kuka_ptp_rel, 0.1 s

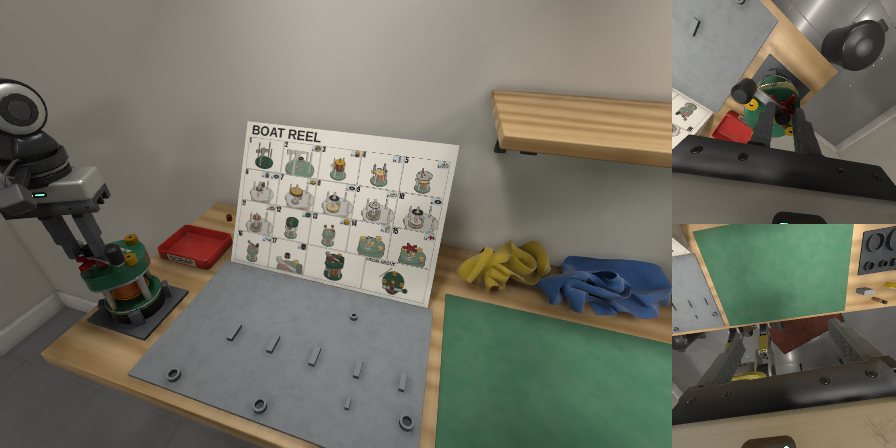R joints 131 64 -98 100 -66 115 -140, 370 -330 362, 0 0 -100, 0 -100 0, 110. L joints 116 79 -115 91 95 -90 -146, 409 472 166, 0 0 -100, -38 93 0, 24. Torso joints 418. Base. Head 13 36. Camera 125 20 482, 79 18 -58, 23 -97 0

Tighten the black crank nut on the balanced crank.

L: PTP_REL {A1 -0.43, A2 -0.06, A3 0.66, A4 0.08, A5 -0.08, A6 -0.21, A7 10.20}
